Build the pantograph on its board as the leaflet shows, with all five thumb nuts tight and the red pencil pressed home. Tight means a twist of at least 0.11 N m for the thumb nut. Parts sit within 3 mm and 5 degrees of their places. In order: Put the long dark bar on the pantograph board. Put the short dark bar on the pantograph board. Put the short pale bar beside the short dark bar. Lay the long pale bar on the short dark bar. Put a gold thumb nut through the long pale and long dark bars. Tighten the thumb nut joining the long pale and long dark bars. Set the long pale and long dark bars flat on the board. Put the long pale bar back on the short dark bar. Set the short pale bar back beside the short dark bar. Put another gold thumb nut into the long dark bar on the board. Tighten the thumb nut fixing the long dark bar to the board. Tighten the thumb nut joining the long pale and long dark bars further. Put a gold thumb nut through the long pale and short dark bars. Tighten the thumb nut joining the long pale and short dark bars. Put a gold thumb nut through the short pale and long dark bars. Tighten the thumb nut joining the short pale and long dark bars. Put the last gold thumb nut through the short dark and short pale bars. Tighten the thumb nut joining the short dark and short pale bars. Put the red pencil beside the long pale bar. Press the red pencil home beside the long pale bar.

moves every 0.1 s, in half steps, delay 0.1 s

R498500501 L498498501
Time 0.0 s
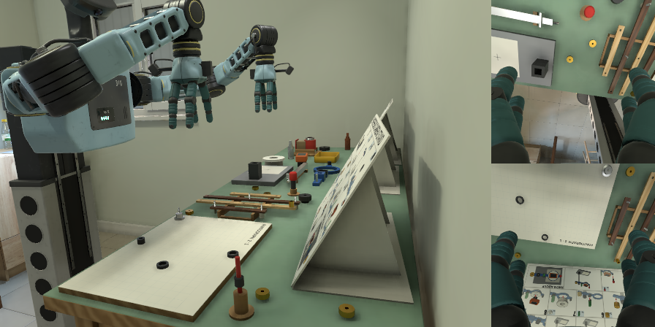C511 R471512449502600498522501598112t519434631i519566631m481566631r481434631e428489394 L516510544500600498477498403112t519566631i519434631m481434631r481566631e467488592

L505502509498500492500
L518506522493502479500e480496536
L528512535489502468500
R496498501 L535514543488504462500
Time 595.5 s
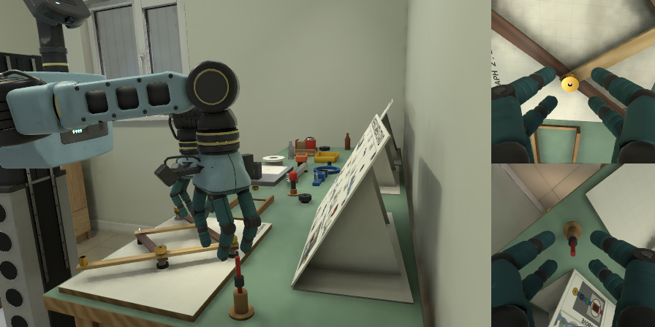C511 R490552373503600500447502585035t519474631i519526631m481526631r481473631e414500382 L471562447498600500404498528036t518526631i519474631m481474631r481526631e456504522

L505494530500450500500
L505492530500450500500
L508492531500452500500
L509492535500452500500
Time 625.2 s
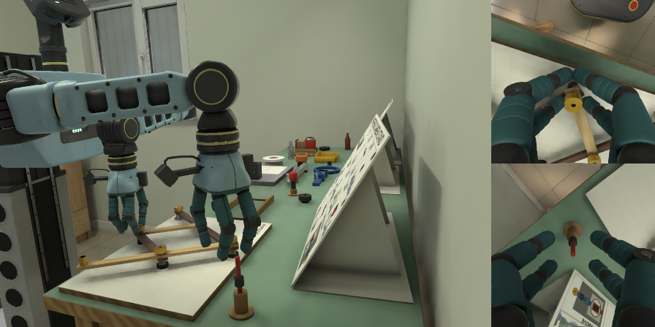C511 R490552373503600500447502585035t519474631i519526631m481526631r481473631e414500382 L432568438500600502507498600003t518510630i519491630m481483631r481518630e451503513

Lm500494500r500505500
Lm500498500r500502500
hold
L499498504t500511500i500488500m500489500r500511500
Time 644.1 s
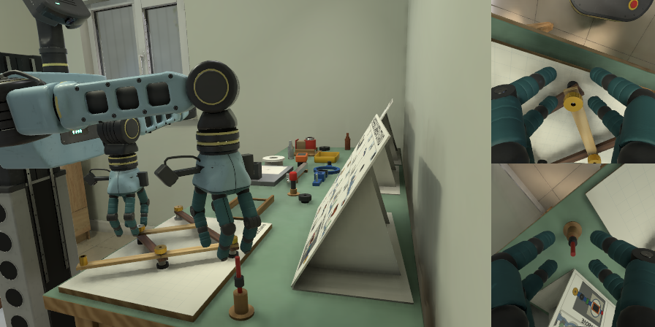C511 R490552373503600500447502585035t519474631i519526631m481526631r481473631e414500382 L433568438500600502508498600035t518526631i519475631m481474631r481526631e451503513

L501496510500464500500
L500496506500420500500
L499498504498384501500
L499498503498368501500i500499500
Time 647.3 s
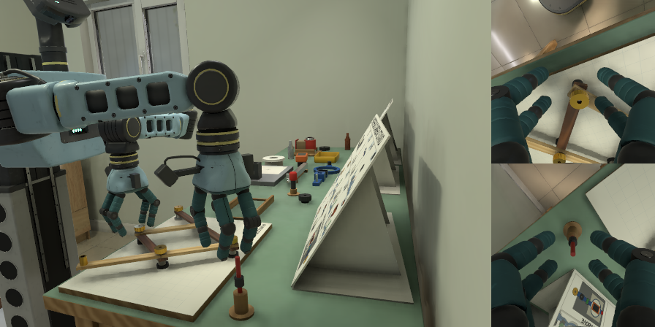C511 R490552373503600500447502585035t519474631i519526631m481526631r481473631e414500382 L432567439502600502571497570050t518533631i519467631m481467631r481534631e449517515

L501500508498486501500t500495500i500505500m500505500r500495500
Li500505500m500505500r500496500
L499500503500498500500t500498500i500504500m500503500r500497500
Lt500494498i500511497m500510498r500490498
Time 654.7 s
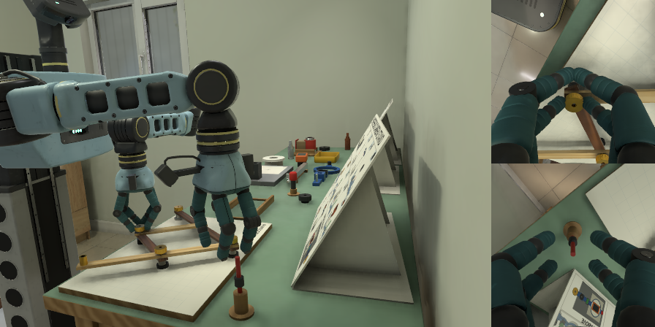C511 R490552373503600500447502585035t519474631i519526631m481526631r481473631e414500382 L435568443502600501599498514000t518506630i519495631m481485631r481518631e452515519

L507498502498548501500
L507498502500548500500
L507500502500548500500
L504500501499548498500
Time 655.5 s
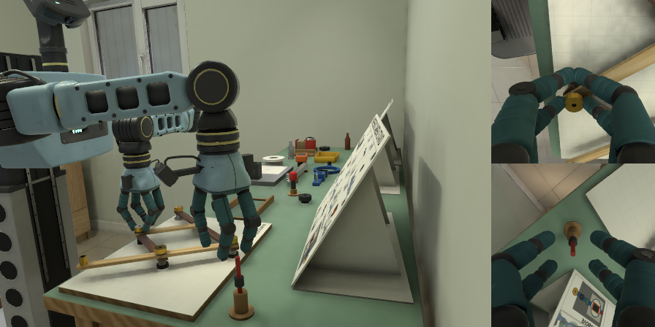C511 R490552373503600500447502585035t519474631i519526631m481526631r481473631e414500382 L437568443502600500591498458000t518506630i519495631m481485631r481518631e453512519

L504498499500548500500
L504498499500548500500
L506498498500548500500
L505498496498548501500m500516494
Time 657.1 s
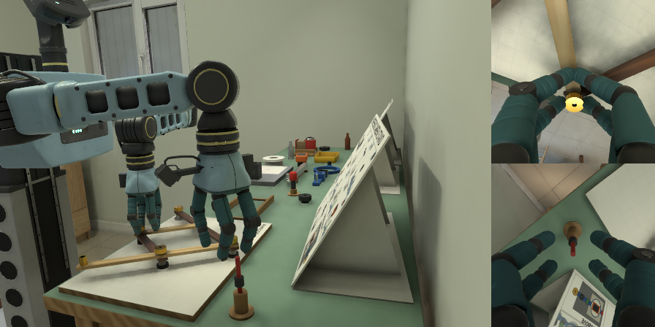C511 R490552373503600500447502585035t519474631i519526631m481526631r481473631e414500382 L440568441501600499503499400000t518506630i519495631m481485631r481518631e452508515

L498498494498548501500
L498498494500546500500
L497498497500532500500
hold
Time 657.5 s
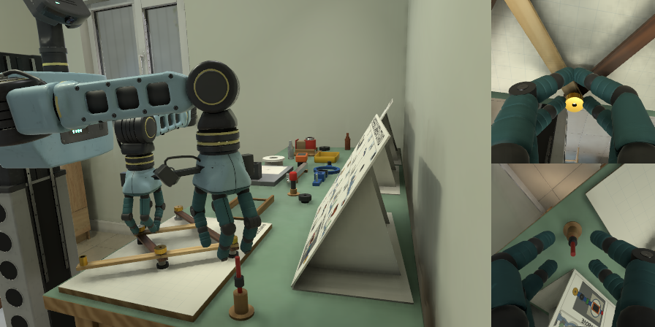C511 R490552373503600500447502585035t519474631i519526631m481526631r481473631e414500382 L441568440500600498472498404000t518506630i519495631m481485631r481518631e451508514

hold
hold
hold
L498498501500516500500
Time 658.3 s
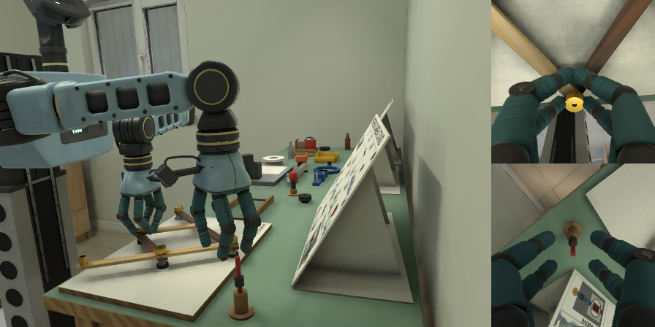C511 R490552373503600500447502585035t519474631i519526631m481526631r481473631e414500382 L440568438499600498449498414000t518506630i519495631m481485631r481518631e450507513

L494498496500550500500
L492498496500548500500
L493498498498548501500
L493498498498548501500
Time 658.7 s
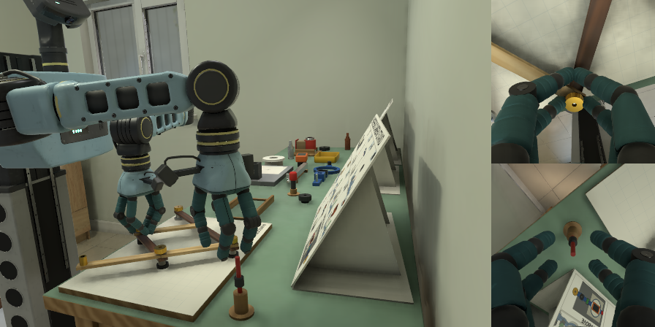C511 R490552373503600500447502585035t519474631i519526631m481526631r481473631e414500382 L440568437499600499426498432000t518506630i519495631m481485631r481518631e450507511

L494498500498548501500
L491498499500548500500
L491498499500548500500
L491500499500548500500
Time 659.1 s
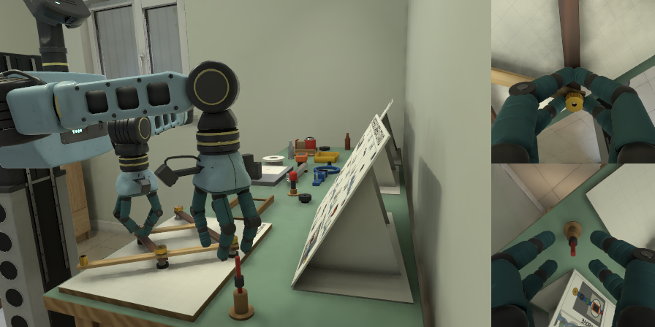C511 R490552373503600500447502585035t519474631i519526631m481526631r481473631e414500382 L439568437498600499410498456000t518506630i519495631m481485631r481518631e449506511

L492500501500548500500
L490500501500548500500
L490498501500550500500
L490498501500550500500
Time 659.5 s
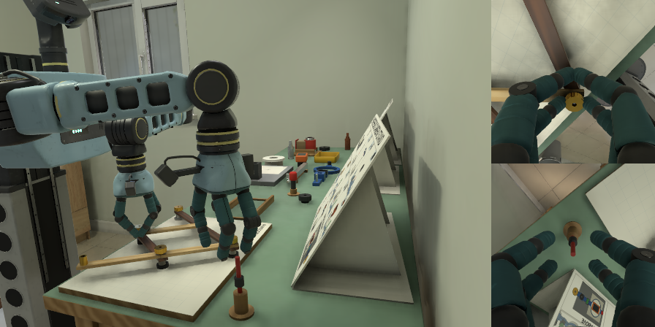C511 R490552373503600500447502585035t519474631i519526631m481526631r481473631e414500382 L439568436498600500402498479000t518506630i519495631m481485631r481518631e449506510

L490498503500548500500
L490498503498548501500
L491498505498548501500
L491498505500548500500
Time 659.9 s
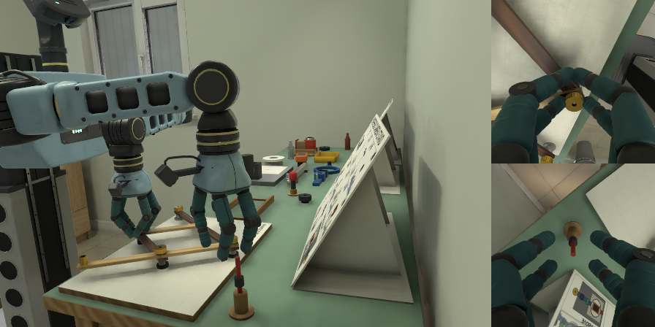C511 R490552373503600500447502585035t519474631i519526631m481526631r481473631e414500382 L438568436498600500400498508000t518506630i519495631m481485631r481518631e449505510

L491498505500548500500
L490498503500548500500
L491498505500548500500
L492498507500548500500
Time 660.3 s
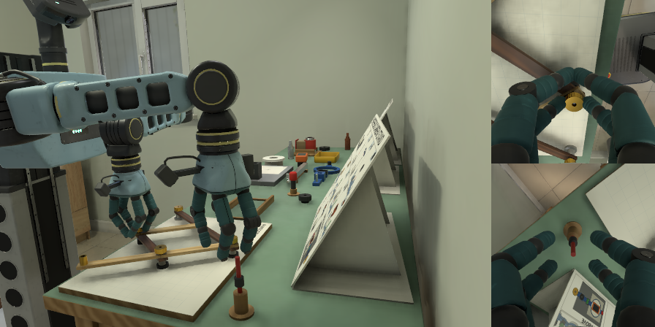C511 R490552373503600500447502585035t519474631i519526631m481526631r481473631e414500382 L436568435498600500408498539000t518506630i519495631m481485631r481518631e449505510

L492498507500548500500
L492498507500548500500
L494498508500548500500
L494498508500548500500m500516493
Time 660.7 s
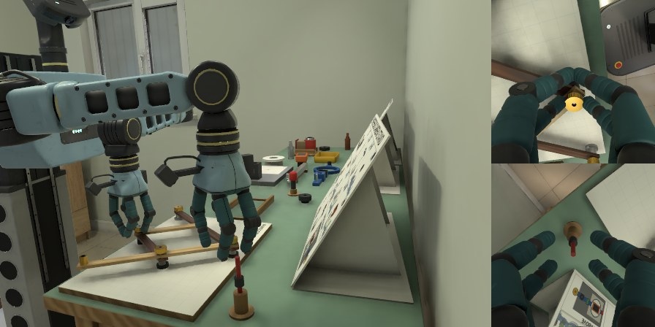C511 R490552373503600500447502585035t519474631i519526631m481526631r481473631e414500382 L435568436498600501422498563000t518506630i519495631m481485631r481518631e449505510

L495498510500548500500
L492500509500550500500
L492500509500550500500
L494498508500548500500
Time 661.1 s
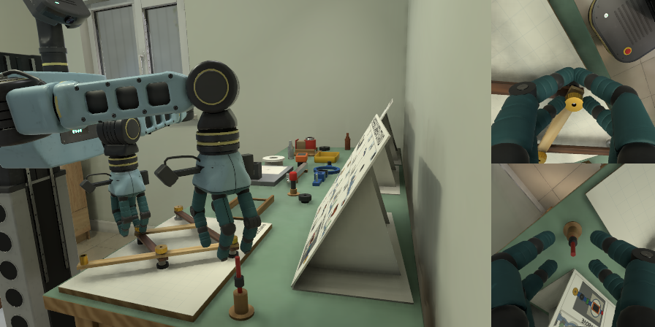C511 R490552373503600500447502585035t519474631i519526631m481526631r481473631e414500382 L435568436498600501440498580000t518506630i519495631m481485631r481518631e450504511

L495498510500548500500
L495498510500548500500
L495500510500548500500
L495500512500548500500e502508506
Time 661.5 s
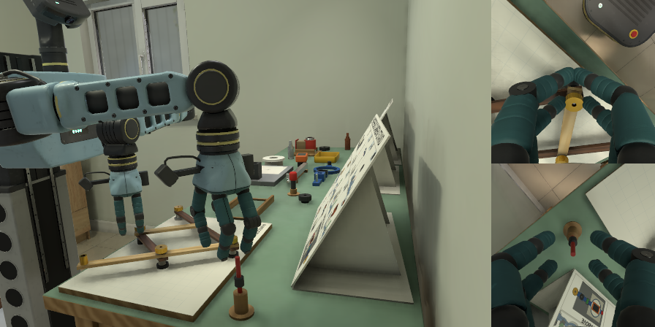C511 R490552373503600500447502585035t519474631i519526631m481526631r481473631e414500382 L434568437499600502469498595000t518506630i519495631m481485631r481518631e450504512

L497500511500548500500
L497498511500548500500
L499498511500546500500r500485494
L499498509500532500500
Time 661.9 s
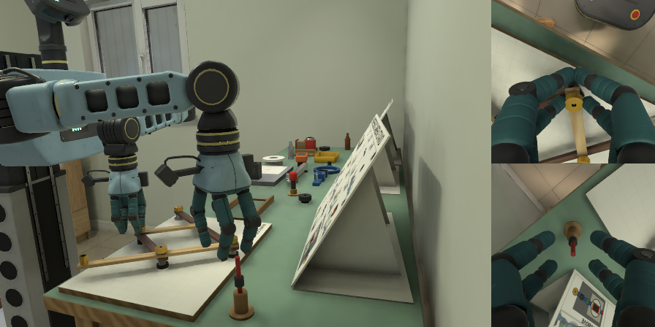C511 R490552373503600500447502585035t519474631i519526631m481526631r481473631e414499382 L433568438499600502497498600000t518506630i519495631m481485631r481518631e451504513

hold
hold
L499498503
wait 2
Lt500493496i500512493m500514494r500487495
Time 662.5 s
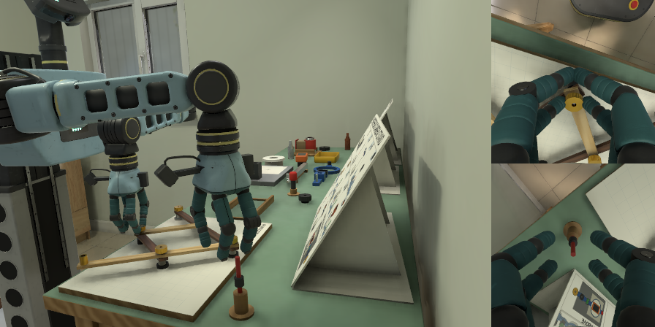C511 R490552373503600500447502585035t519474631i519526631m481526631r481473631e414499382 L433568438499600502508498600000t518506630i519495631m481485631r481518631e451504513

Lt500503500i500500498m500505498r500495498
Lt500515501i500485500m500494500r500504500
Lt500518501i500480501m500491500r500507500
Lm500490500r500507500
Lm500494500
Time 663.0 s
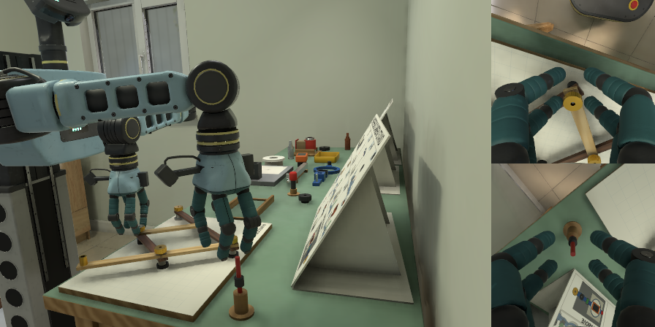C511 R490552373503600500447502585035t519474631i519526631m481526631r481473631e414499382 L433568438499600502508498600024t518521631i519481631m481478631r481522631e451504513

Lm500498500r500502500
hold
L508498499t500512500i500488500m500489500r500511500
L524498496i500488500m500488500r500512500
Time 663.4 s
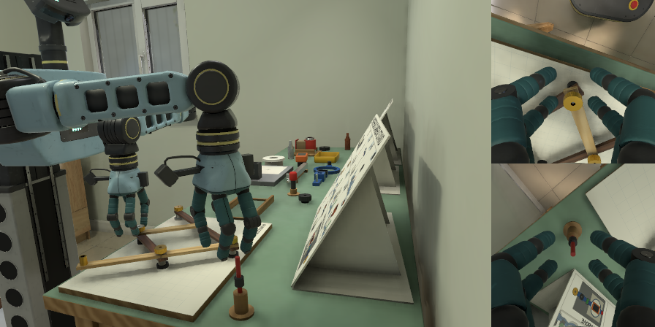C511 R490552373503600500447502585035t519474631i519526631m481526631r481473631e414499382 L433568438499600502508498600035t518526631i519475631m481474631r481526631e451504513

L530496495500478500500
L522496497500436500500
L510498499499396498500
L501498502497374499500
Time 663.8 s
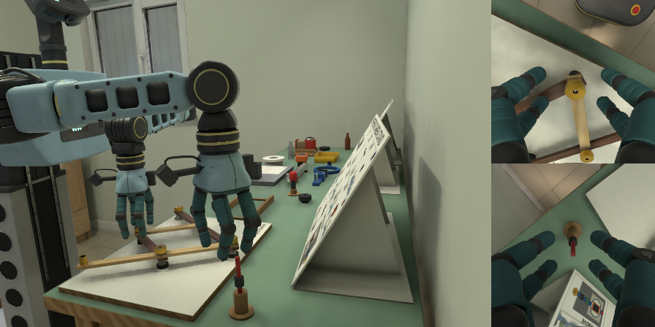C511 R490552373503600500447502585035t519474631i519526631m481526631r481473631e414499382 L437568438499600502496498600056t518536631i519464631m481464631r481536631e451504513

L499498503497368499500
L499498503498366501500
L499500503498366501500
L499500503498366501500
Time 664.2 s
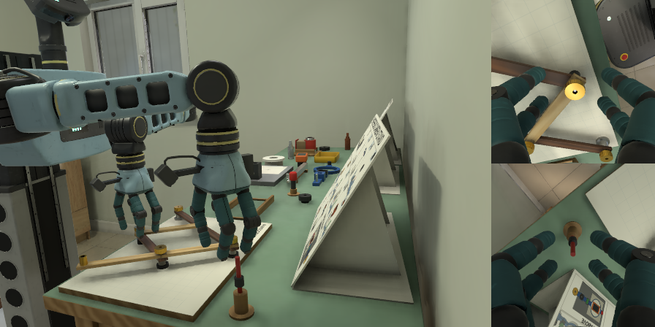C511 R490552373503600500447502585035t519474631i519526631m481526631r481473631e414499382 L438568439498600500422498563057t518537631i519463631m481463631r481537631e451505514

L497500503498366501500e498514501
L497498503498366501500
L497498503498366501500
L499498503499366498500
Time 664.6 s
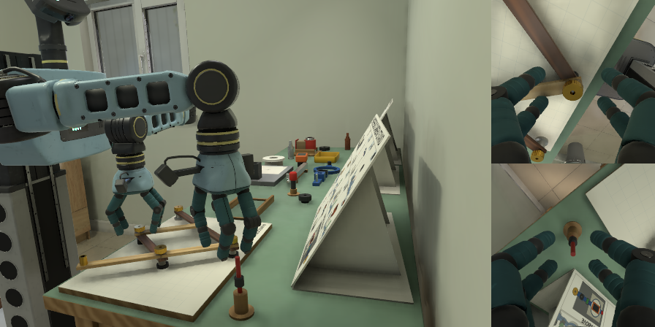C511 R490552373503600500447502585035t519474631i519526631m481526631r481473631e414499382 L437568440499600498401498489057t518537631i519463631m481463631r481537631e451506514

L499498503500368500500
L499498503500368500500
L501500502498388501500t500497500i500504500m500504500r500496500
L503500501497428499500t500494499i500510499m500510499r500490499
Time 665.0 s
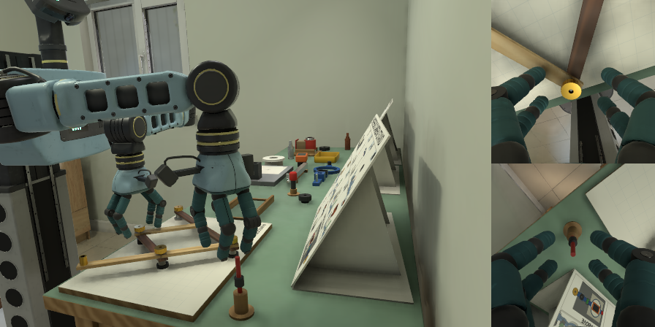C511 R490552373503600500447502585035t519474631i519526631m481526631r481473631e414499382 L436568440500600498436498423057t518537631i519464631m481463631r481537631e451508514

L506500500499464498500t500499500i500502500m500502500r500498500
L508500499500486500500t500495499i500507499m500507499r500493499
L510500499500492500500t500497500i500501500m500502500r500498500
L508500499500494500500t500496500i500506499m500506499r500495500
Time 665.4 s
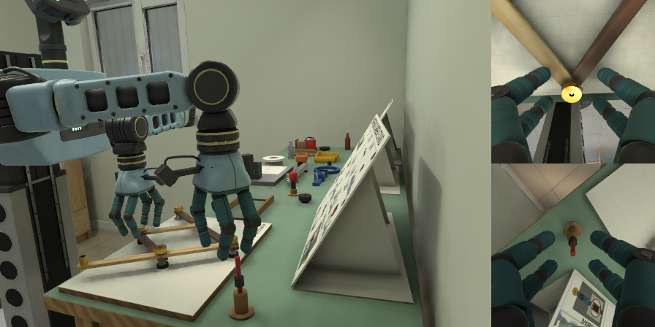C511 R490552373503600500447502585035t519474631i519526631m481526631r481473631e414499382 L437568440501600497457498410045t518531630i519470631m481470631r481530630e451508514

L509498501500492500500t500497501i500502501m500502501r500498501
L509498501500492500500t500498500i500504500m500504500r500497500
L509498501500492500500t500494499i500509498m500509498r500491498
L508500499500494500500t500499500i500502500m500502500r500498500
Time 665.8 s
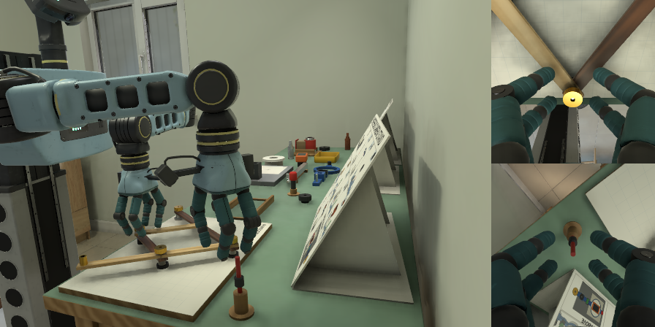C511 R490552373503600500447502585035t519474631i519526631m481526631r481473631e414499382 L439568439501600498461498408038t518528631i519474631m481474631r481527631e450508514

L506500500500494500500t500495500i500507499m500507499r500493499
Lt500499501i500501501m500500501r500500501
Lt500495499i500507499m500507499r500493499
Lt500501500i500496501m500496501r500503501
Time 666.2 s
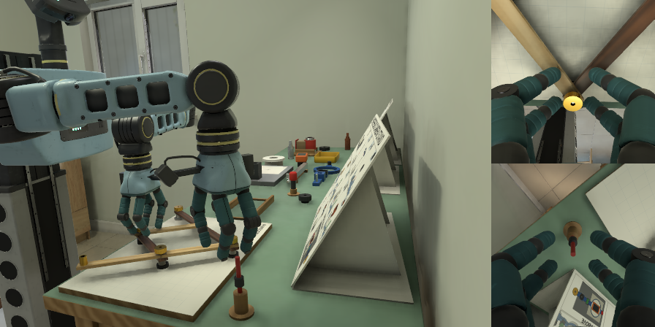C511 R490552373503600500447502585035t519474631i519526631m481526631r481473631e414499382 L440568439501600498464498407028t518524631i519480630m481479630r481521630e450508514

Lr500504501
Lt500502501
Lt500496501i500504501m500504501r500496501
Li500505500m500504500r500496500
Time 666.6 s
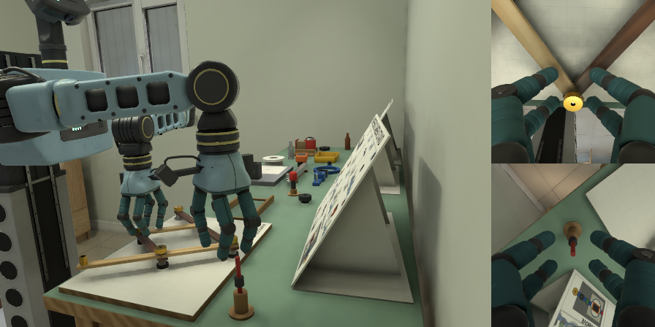C511 R490552373503600500447502585035t519474631i519526631m481526631r481473631e414499382 L440568439501600498464498407032t518524631i519477631m481476631r481524631e450508514

Lt500495500i500505500m500505500r500495500
Lt500494500i500506500m500505500r500495500
Lt500494500m500505500r500495500
Lt500494500i500505500m500505500r500498500
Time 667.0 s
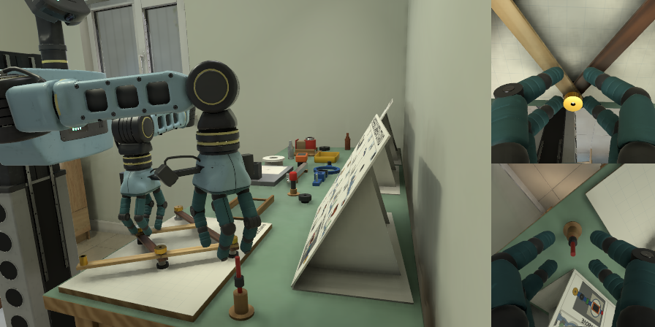C511 R490552373503600500447502585035t519474631i519526631m481526631r481473631e414499382 L440568439501600498464498407017t518517631i519484631m481482631r481518631e450508514

Lt500494500i500506500m500500499r500500499
Lt500494500i500506500
Lt500494500i500506500
Lt500494500i500506500
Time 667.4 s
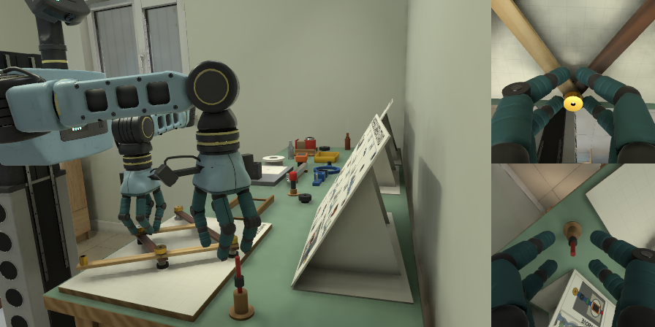C511 R490552373503600500447502585035t519474631i519526631m481526631r481473631e414499382 L440568439501600498464498407005t518510631i519489631m481482631r481519631e450508514

Lt500499499i500502499m500501500r500499500
Lt500495497i500509495m500510497r500490497
Lt500488493i500519489m500521492r500479492
Lt500481488i500528481m500530484r500470484
Lt500481489i500528481m500531483r500469483
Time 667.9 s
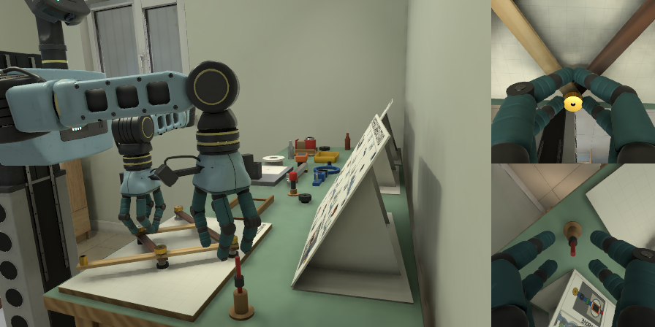C511 R490552373503600500447502585035t519474631i519526631m481526631r481473631e414499382 L440568439501600498464498407000t518506630i519494630m481483631r481517631e450508514

hold
hold
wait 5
L498498501500516500500
L497500497500534500500
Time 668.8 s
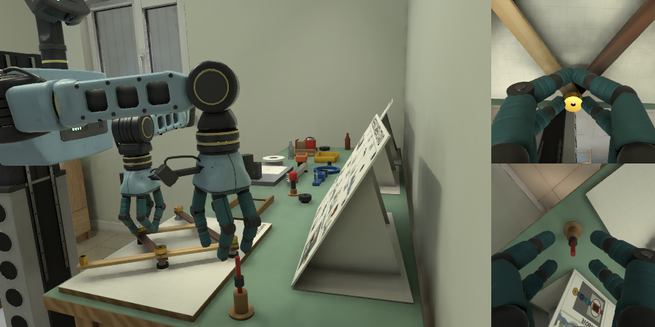C511 R490552373503600500447502585035t519474631i519526631m481526631r481473631e414499382 L440568439501600498464498407000t518505629i519495630m481484630r481516630e450508514

L496500495500546500500
L494498494498550501500
L494498496498550501500
L494498496497550499500
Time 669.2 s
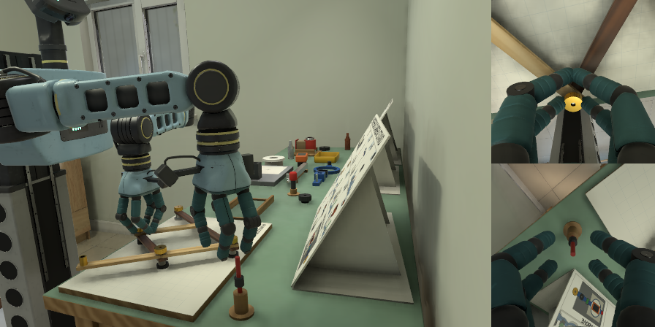C511 R490552373503600500447502585035t519474631i519526631m481526631r481473631e414499382 L440568438500600497441498419000t518505629i519495630m481484630r481516630e450508513

L495500497499550498500e496504495
L493498498500550500500
L493498498500550500500
L493498498500550500500
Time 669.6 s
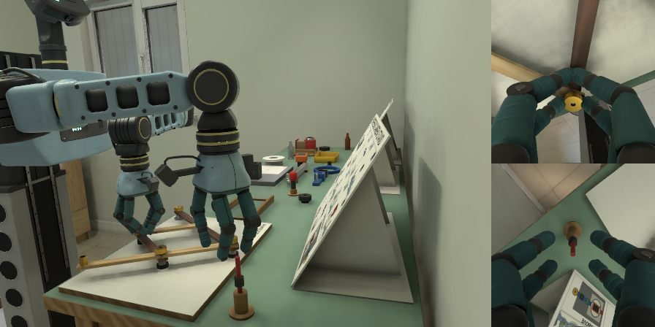C511 R490552373503600500447502585035t519474631i519526631m481526631r481473631e414499382 L440568437499600497420498440000t518505629i519495630m481484630r481516630e450508512

L493498498500550500500
L491498499500550500500
L491498499500550500500
L491500499500550500500
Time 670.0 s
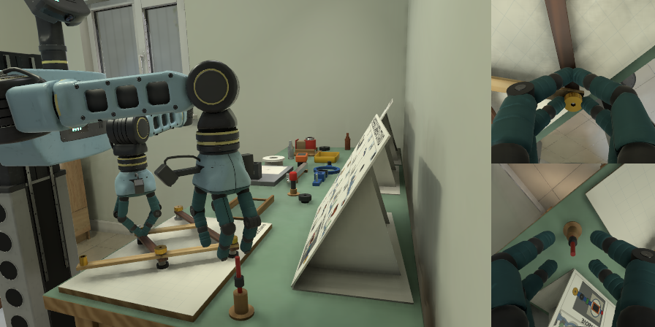C511 R490552373503600500447502585035t519474631i519526631m481526631r481473631e414499382 L439568436499600498406498466000t518505629i519495630m481484630r481516630e449507511

L489500499500550500500
L489498499498550501500
L490498501498550501500
L492498502500546500500
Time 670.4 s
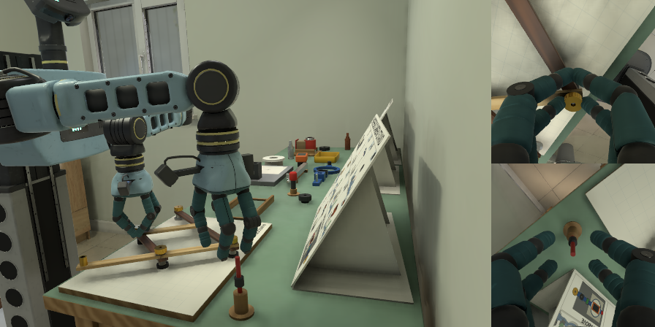C511 R490552373503600500447502585035t519474631i519526631m481526631r481473631e414499382 L438568435498600498400498491000t518505629i519495630m481484630r481516630e449507511

L494500502500534500500
hold
hold
L499498503
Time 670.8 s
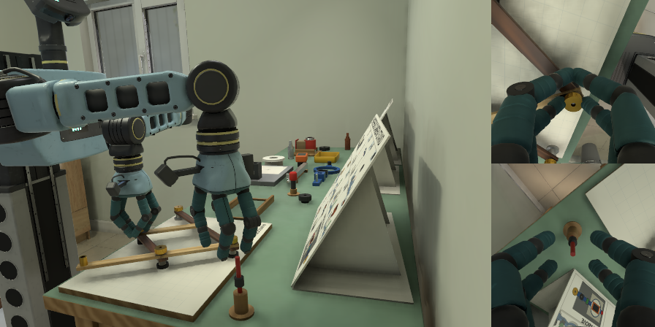C511 R490552373503600500447502585035t519474631i519526631m481526631r481473631e414499382 L437568435498600498401498513000t518505629i519495630m481485630r481516630e449506510

hold
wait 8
L495498504500516500500
L492498502500532500500
L490498503500546500500
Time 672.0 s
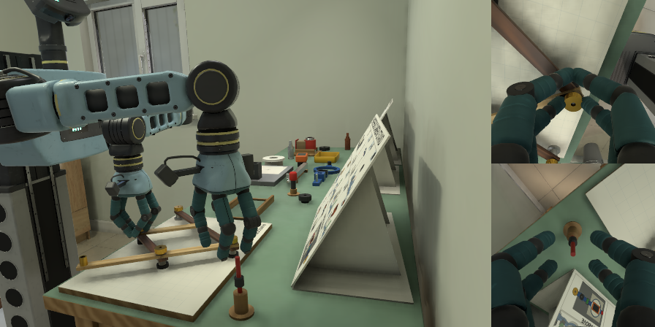C511 R490552373503600500447502585035t519474631i519526631m481526631r481473631e414499382 L437568435497600498401498517000t518505629i519495630m481485630r481516630e449506511

L490498503500548500500
L492500502500536500500
hold
hold
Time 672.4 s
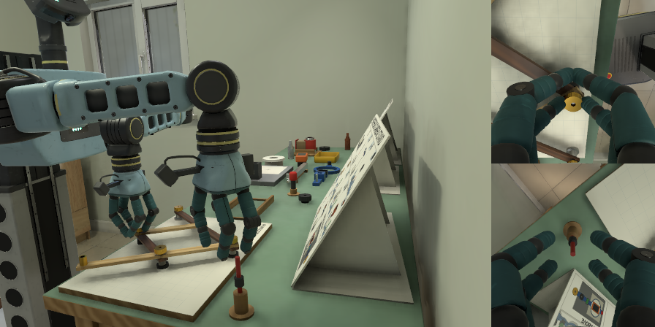C511 R490552373503600500447502585035t519474631i519526631m481526631r481473631e414499382 L436568435497600499408498540000t518505629i519495630m481485630r481516630e449506510

hold
L499498503
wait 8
L495498504500518500500
L493498504500532500500
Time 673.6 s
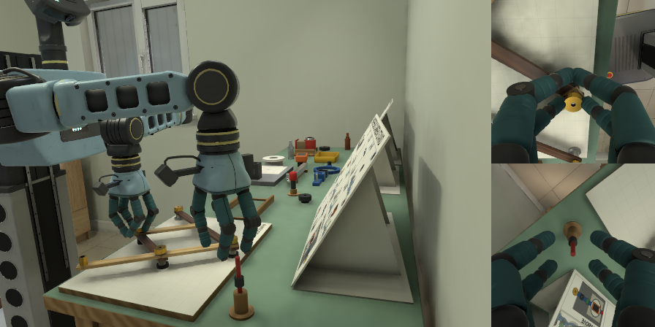C511 R490552373503600500447502585035t519474631i519526631m481526631r481473631e414499382 L436568435497600499409498541000t518505629i519495630m481485630r481516630e449506510

L493498504500530500500
hold
hold
hold
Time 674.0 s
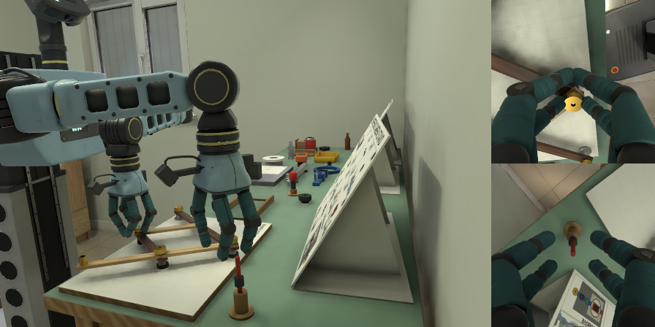C511 R490552373503600500447502585035t519474631i519526631m481526631r481473631e414499382 L435568435497600500416498554000t518505629i519495630m481485630r481516630e449505510

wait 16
L497498503500518500500
L496498506500532500500
L496498506500532500500
hold
